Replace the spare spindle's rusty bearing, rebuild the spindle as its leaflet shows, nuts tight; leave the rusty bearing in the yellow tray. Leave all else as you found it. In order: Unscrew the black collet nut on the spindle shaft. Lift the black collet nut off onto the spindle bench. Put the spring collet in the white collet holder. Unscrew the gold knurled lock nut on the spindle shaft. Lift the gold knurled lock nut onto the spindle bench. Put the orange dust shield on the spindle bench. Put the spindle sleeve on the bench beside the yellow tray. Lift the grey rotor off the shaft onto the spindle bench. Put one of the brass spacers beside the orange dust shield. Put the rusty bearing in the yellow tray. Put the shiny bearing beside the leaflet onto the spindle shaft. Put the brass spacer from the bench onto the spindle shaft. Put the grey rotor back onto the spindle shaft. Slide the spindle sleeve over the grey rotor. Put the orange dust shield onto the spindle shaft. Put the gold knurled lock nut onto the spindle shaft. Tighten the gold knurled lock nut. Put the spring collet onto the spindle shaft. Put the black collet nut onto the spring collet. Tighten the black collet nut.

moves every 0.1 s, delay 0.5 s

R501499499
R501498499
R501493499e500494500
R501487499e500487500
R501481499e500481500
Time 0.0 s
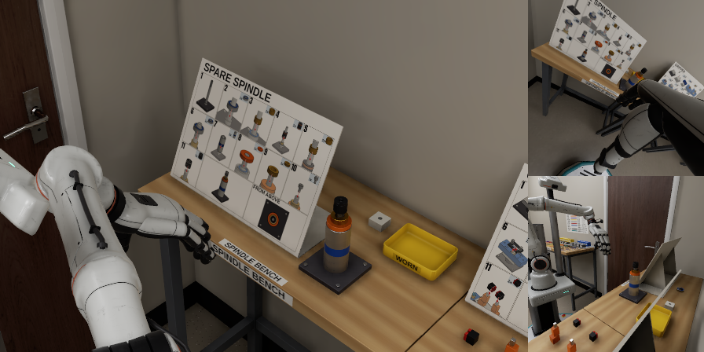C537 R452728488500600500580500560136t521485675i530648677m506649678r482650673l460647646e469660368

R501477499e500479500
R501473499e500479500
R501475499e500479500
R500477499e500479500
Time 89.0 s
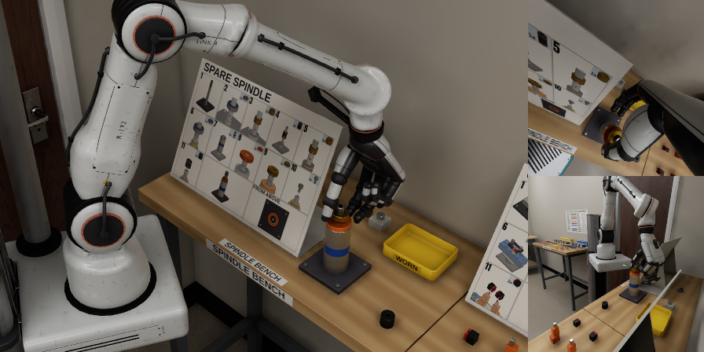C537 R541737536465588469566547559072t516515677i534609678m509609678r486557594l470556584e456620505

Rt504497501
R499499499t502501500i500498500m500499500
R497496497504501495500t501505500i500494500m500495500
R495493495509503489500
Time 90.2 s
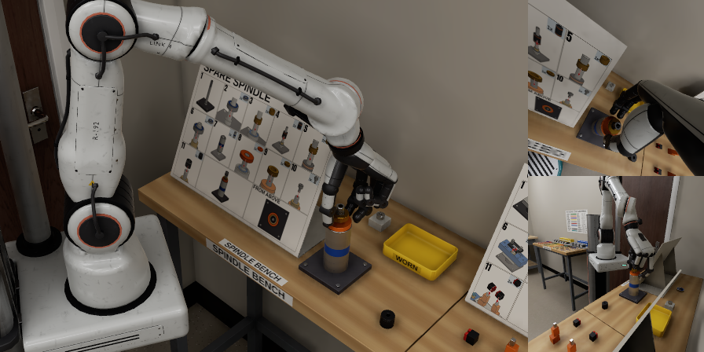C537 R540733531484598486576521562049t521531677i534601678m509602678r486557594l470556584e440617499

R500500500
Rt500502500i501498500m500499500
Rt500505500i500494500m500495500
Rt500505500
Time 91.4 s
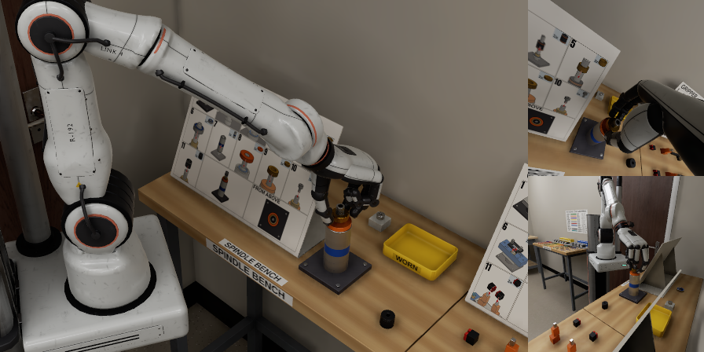C537 R539731530503600502582496557031t522539677i533591678m509592678r486557594l470556584e424616496

Rt500513497i499493498m500497498r500500496l501500496
Rt501513497i499493498m500495498r500500496l501501496
Rr500500496l501501496
Ri499493498m499494498r500500496l501501497
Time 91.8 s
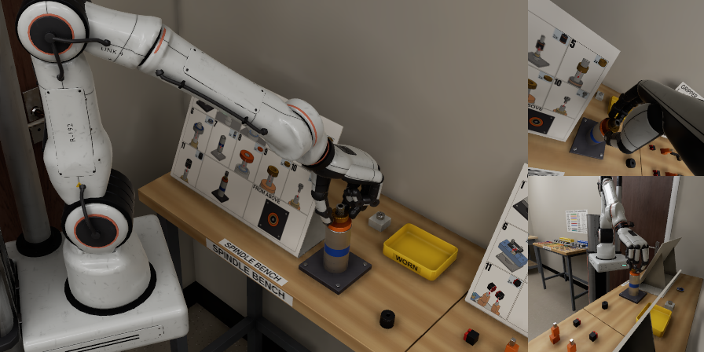C537 R539731530503600502582496557030t522537677i534589678m509588678r486557594l470556584e424616496

Rt501513497r500500496l501501497
Rr500501496l500501497
Rt502514497i499492498r500501496l500501497
R499499499500498500500r499501496l500501497
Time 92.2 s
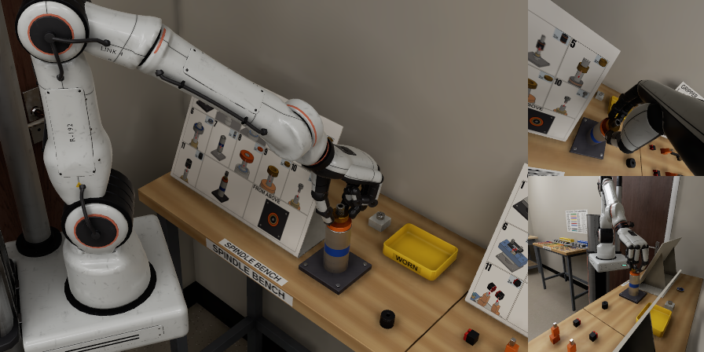C537 R539731530503600502582496557027t521540676i534588678m509589677r486557589l470557580e424616496

R499499499500494500500r499501496l500501497
R500499500500491500500t501514496r499501497
R500499500500488500500t501516496i498490497m500493497r500502498
R500498499501486500500t501517496m500492497r500502499
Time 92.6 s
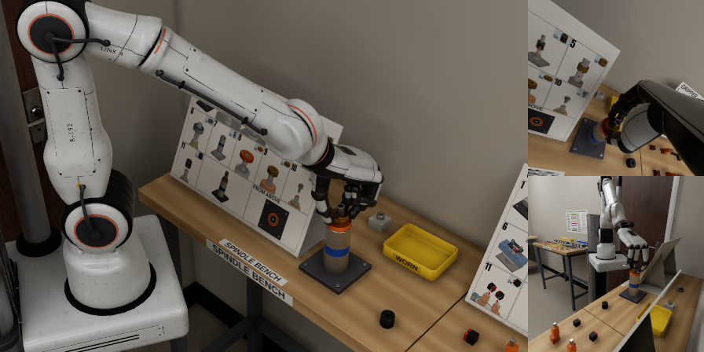C537 R539731530503600502582496557027t521540676i534588678m508589677r486558584l470558576e424616496

R500498499501486501500r500502499
R500499499500487501500
R500499499500489501500
R500497499501494500500
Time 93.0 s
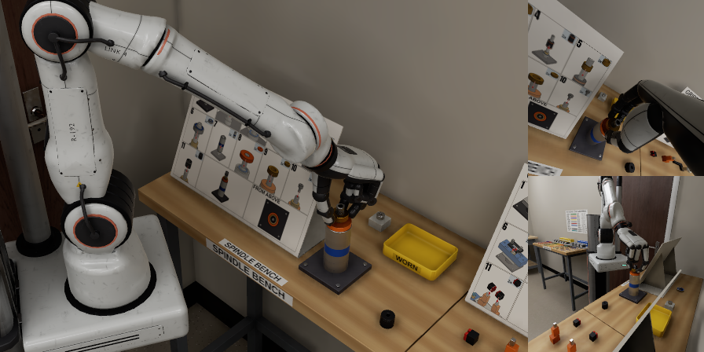C537 R539731530503600502574496567026t522540676i534588678m508589678r486559580l469559573e427616496

R500496499501498500500
R500496500
hold
hold
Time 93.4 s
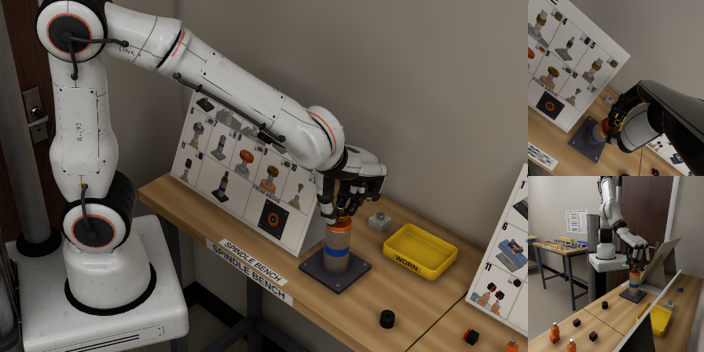C537 R539730530503600502559497581026t522540677i534588678m509588677r486560580l469559573e433616497

R500482499
R500466498
R504466491
R510476481
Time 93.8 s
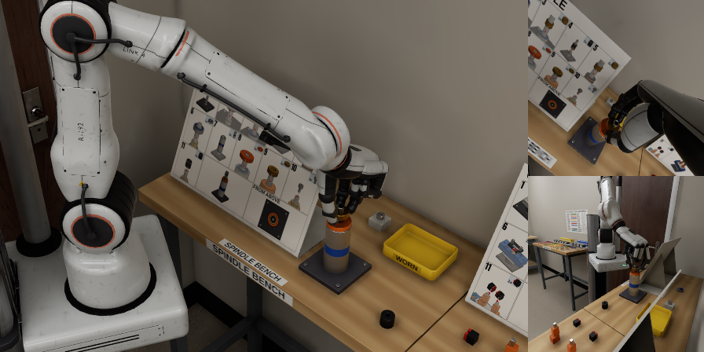C537 R539730530503600503557496582026t522540677i534587678m509588677r486560580l469559573e433616497

R517491468
R523503458
R525514454
R524522455
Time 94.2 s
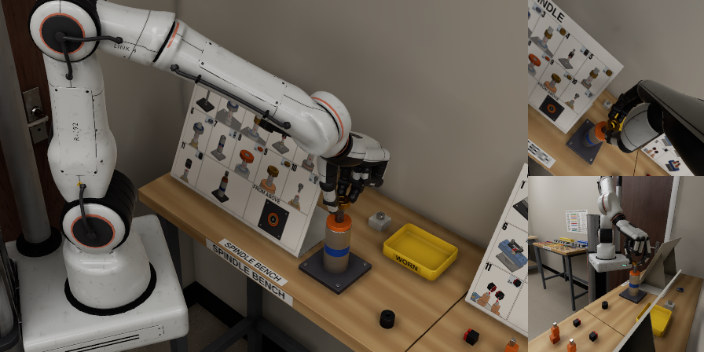C537 R539719529503600503557496582026t522540677i534587678m509588677r486561580l469559573e428616496

R521530459
R519535464
R515542470
R512546476
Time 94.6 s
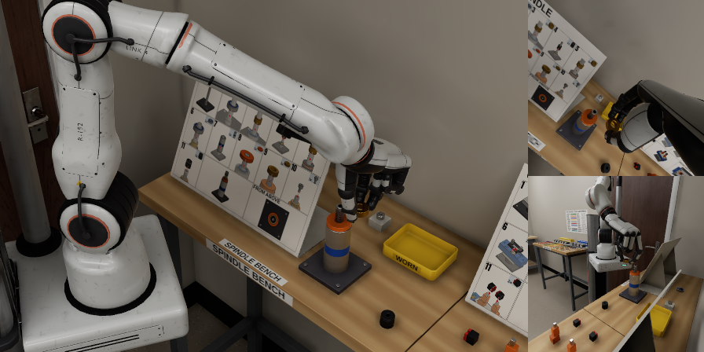C537 R549719513503600504557496582026t522540677i534587678m509588677r486561580l469559573e439616495

R508546484
R504541491
R500530496
R499518499
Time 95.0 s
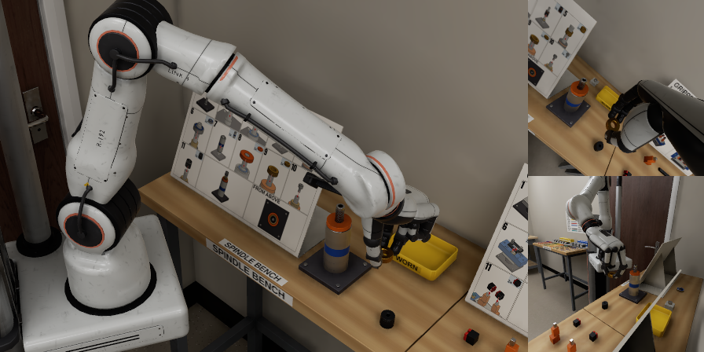C537 R558734497502600504557496582026t522540677i534587678m509588677r486561580l469559573e456621489

R499507500
R499501501
hold
hold
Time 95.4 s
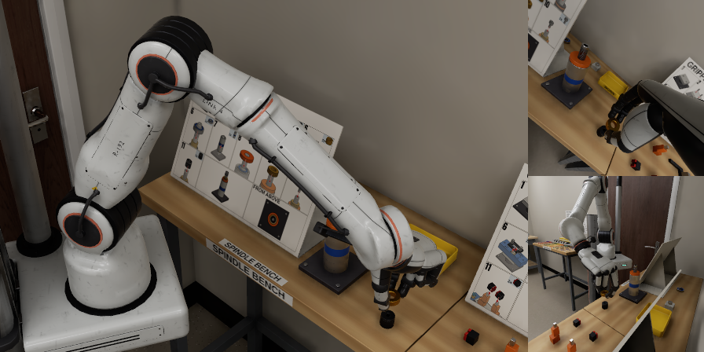C537 R561752492501600504558496582026t522540677i534587678m509588677r486561580l469559573e468626484

Rt500517496i498490497m500494498
hold
hold
R498499500
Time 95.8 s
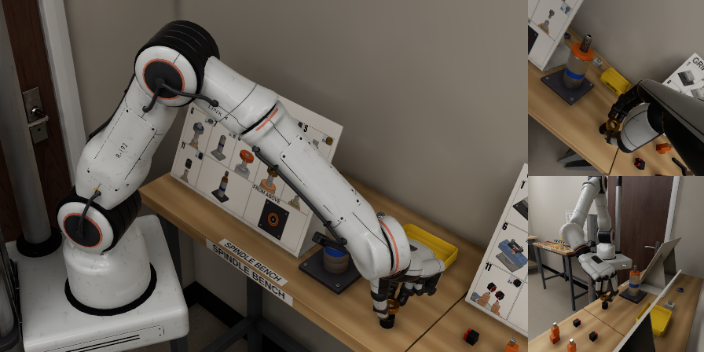C537 R561754492502600503558496582026t522540677i534587678m509588677r486561580l469559573e469626484

hold
hold
hold
R499504501
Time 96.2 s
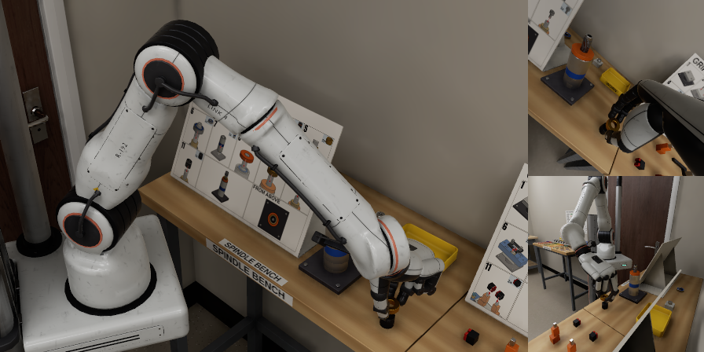C537 R561754492502600503558496582026t521540677i534587678m509588678r486561580l469559573e469626484

R500510502
R500512502
R499511501t501513497i499492498m500495498
R498506500t500504499i500497499m500498499
Rt500499500i500501500m500501500
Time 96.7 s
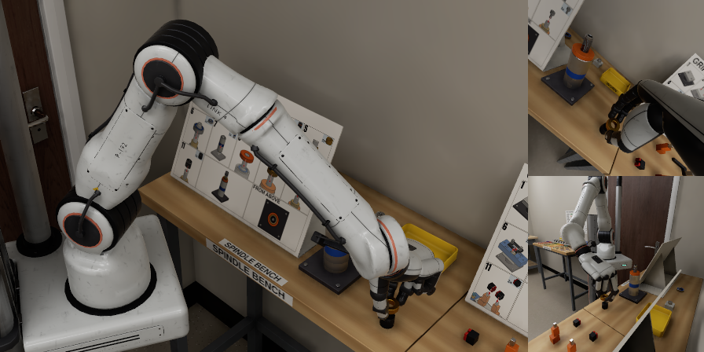C537 R561754492502600503558496582026t521540677i534587678m509588678r486561580l469559573e469626484

Rt500499500i500502500m500501500
Rt500499500i499502500m500502500
Rt500498500i500502500m500502500
Rt500495500i500507500m500506500r500499502l500499502
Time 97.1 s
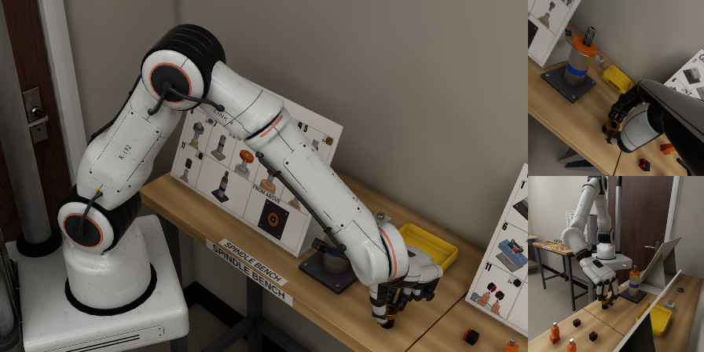C537 R561759492502600503558496582026t521540677i534587678m509589678r486561580l469559573e471628483

Rt500492500i500511500m500510500r500496504l500498505
Rt500495500m500508500r500498508
Rt500499500r500499506l501498508
Rr500500504
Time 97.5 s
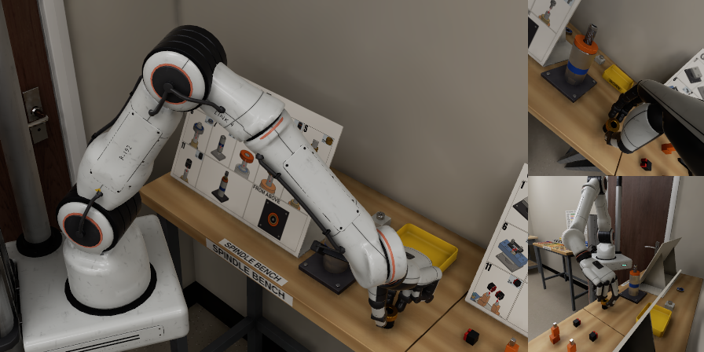C537 R561760492502600503558496582031t521538677i534590679m509591678r486561580l469559573e472628483

Rr500500503l501499505
Rr500500503
Ri500499500r500500503l501500502
Rr500500503
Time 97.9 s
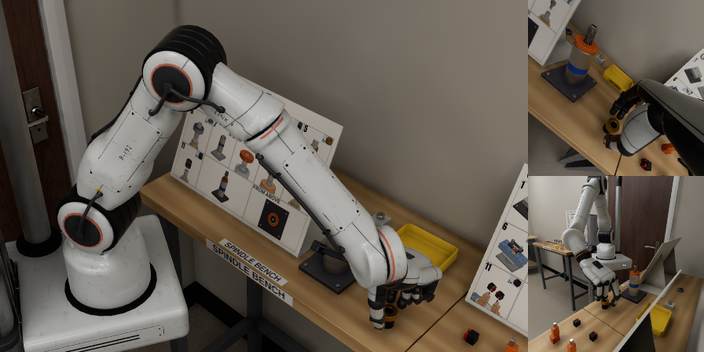C537 R561760492502600503558496582048t521531677i534601679m509600678r486557586l469557578e472628483

Rr500500503
hold
R500498500t500498500i500502500m500502500
R500492500t500493500i500508500m500507500
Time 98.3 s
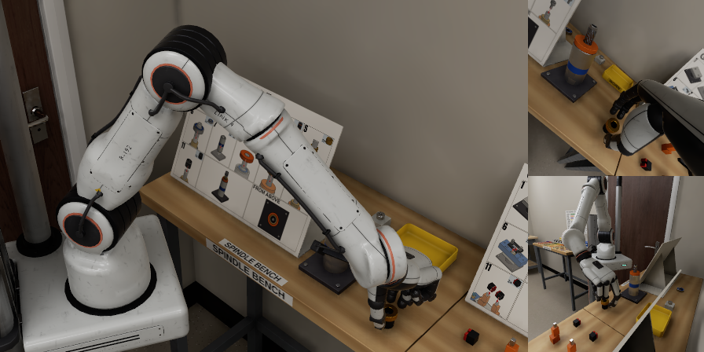C537 R561760492502600503558496582047t521532677i534601679m509601678r486557591l470555584e472628483

R499483501t500493500m500507500
R498469503m500505500
R497457506
R495453514500500501500
R492455522
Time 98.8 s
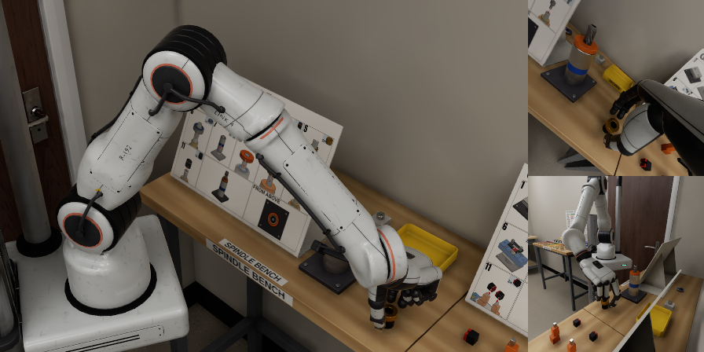C537 R561759492502600503558496582052t521530677i534603679m509603678r486557594l470556585e471628483

R488461532
R485468539
R482477544
R480486545
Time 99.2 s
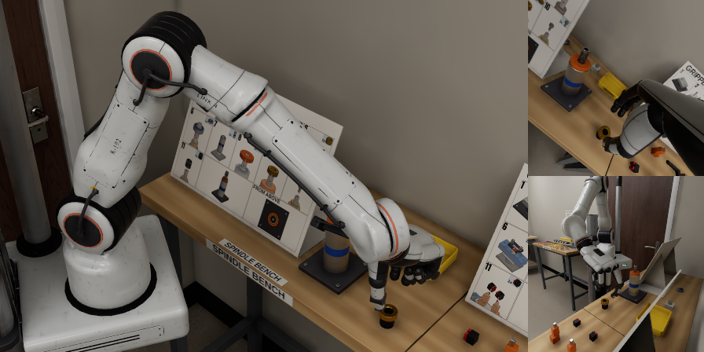C537 R560742495503600503558496582062t521525677i534608679m509608678r486557594l470556585e461622487

R478495542
R477502536
R478506527
R480507518
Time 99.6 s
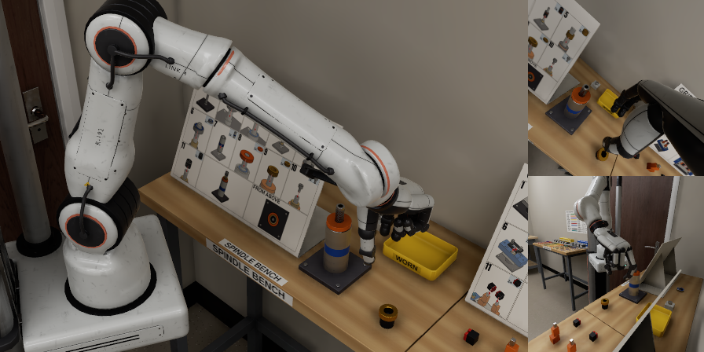C537 R555729509502600502558497582062t521525677i534608679m509608678r486557594l470556585e450619492

R485510510
R489513506
R495513503
R498511501
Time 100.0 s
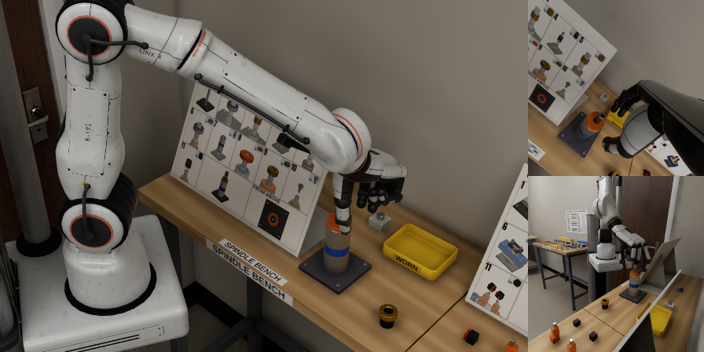C537 R545728526502600502558497582062t521525677i534608679m509608678r486557594l470556585e439616496

R499506500
hold
hold
R500499499t500505500i500495500m500497500
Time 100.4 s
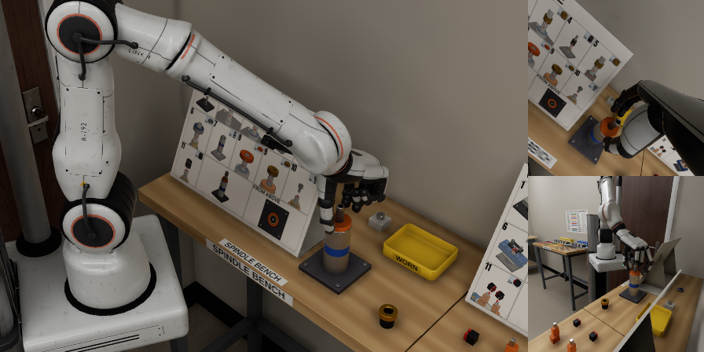C537 R539733530502600503558497582062t521525677i534608679m509608678r486557594l470556585e435616497

Rt500507500i500493500m500495500
Rt500507500i500493500m500495500
Rt500505500i500493500m500495500
Rt500499500i500493500m500495500
Ri500493500m500495500
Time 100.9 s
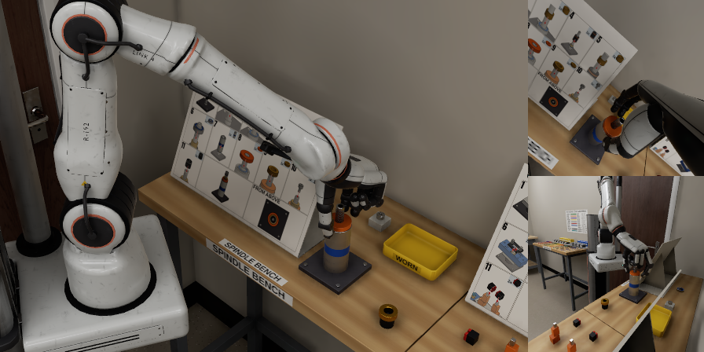C537 R539735530502600503558497582062t521525677i534608679m509608678r486557594l470556585e437616497

Ri500493500m500495500
Ri500498499m500495500
Rm500495500
Rt501503500i499496499m500499500
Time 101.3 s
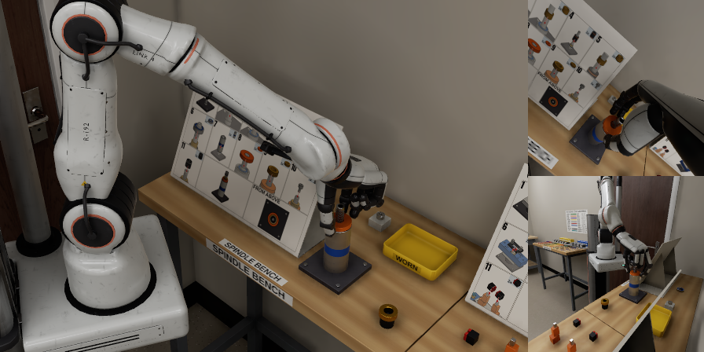C537 R539735530502600503558497582048t521531677i534598679m509602678r486557594l470556585e437616497

Rt501509499i499493499m500498499r500500499l500500499
Rt501516497i499490498m500495497r500500496l500500496
Rt501520496i499488497m500492497l501500496
Rr500500496l501501496
